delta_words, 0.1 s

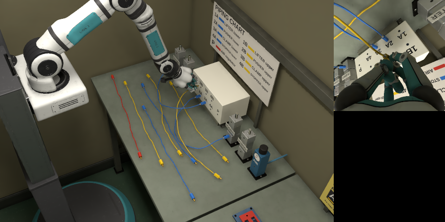R 126 1247 1337, 57 78 27, 70 -63 34, 23, tips 0 32 90, 10 -1 145, -3 -10 124, 8 -14 107, -10 -1 145. Base. Camera 1398, 0 73 68, 100 0 0

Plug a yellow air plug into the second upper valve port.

R right 4 down 17 away 8 tipnear 1 tipleft 2 open 7t500496509i487502492m491494487r505497487l513501493 B500500500
